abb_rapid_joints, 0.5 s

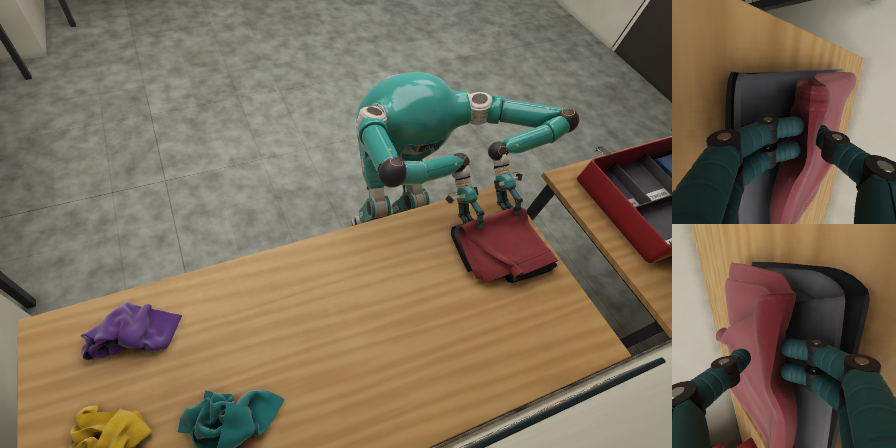R joints 135 42 -88 119 48 -87 -75, 556 39 856, 78 10 -62, -61 -8 -79, 27, tips 0 -39 146, 12 6 139, -12 4 139. L joints 127 84 -87 144 46 -86 -78, 534 210 857, 78 10 -62, 62 8 78, 7, tips 0 32 146, 12 8 137, -12 7 137. Torso joints 279. Base. Camera 1222 -787 2130, -51 22 -83, 27 96 8
T_ROB_R: MoveAbsJ [135.2,42.2,-88.4,119.3,48.1,-87.2,-74.9], vmax, fine, tool0;
T_ROB_R: g_MoveTo 27.0;
T_ROB_R: Set_thumb [0.0,-39.2,145.7];
T_ROB_R: Set_index [11.5,5.6,139.4];
T_ROB_R: Set_middle [-11.5,4.3,138.8];
T_ROB_L: MoveAbsJ [126.9,83.6,-86.9,143.6,45.7,-86.2,-78.3], vmax, fine, tool0;
T_ROB_L: g_MoveTo 7.4;
T_ROB_L: Set_thumb [0.0,32.0,145.7];
T_ROB_L: Set_index [11.5,7.8,136.8];
T_ROB_L: Set_middle [-11.5,7.3,137.3];
Set_torso [278.8];
Set_base [0.0,0.0,0.0];

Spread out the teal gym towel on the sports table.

T_ROB_R: MoveAbsJ [136.3,42.6,-86.8,119.1,52.3,-87.4,-76.6], vmax, fine, tool0;
T_ROB_R: g_MoveTo 38.5;
T_ROB_R: Set_thumb [0.0,-29.2,145.8];
T_ROB_R: Set_index [11.5,27.6,146.4];
T_ROB_R: Set_middle [-11.5,28.3,146.8];
T_ROB_L: MoveAbsJ [128.0,84.5,-86.1,143.6,49.1,-85.6,-79.4], vmax, fine, tool0;
T_ROB_L: g_MoveTo 32.8;
T_ROB_L: Set_thumb [0.0,29.5,145.7];
T_ROB_L: Set_index [11.5,-22.9,147.0];
T_ROB_L: Set_middle [-11.5,-23.4,146.5];
Set_base [0.2,0.0,0.0];
